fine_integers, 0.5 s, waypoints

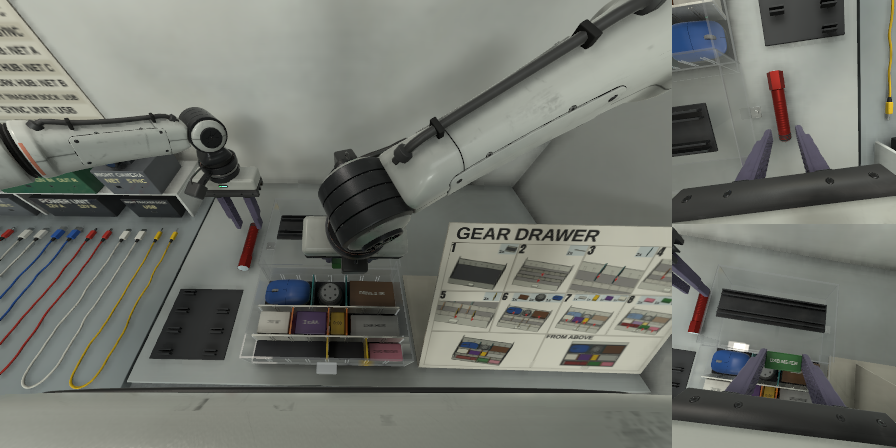R 363 -24 139, 35 0 -94, -1 -100 0, 63. L 513 231 52, 0 0 -100, 0 100 0, 42. Base. Head 0 52. Camera 145 0 517, 62 0 -79, 0 -100 0
36295,-2384,13895,30884,-143,5635,6300,51255,23070,5229,-19,-31406,7,4229,0,0,0,9,9066

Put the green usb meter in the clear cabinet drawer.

32998,-1987,13717,30893,-138,5526,5732,51238,23056,5189,-19,-31408,7,4229,-3,1,0,27,9060
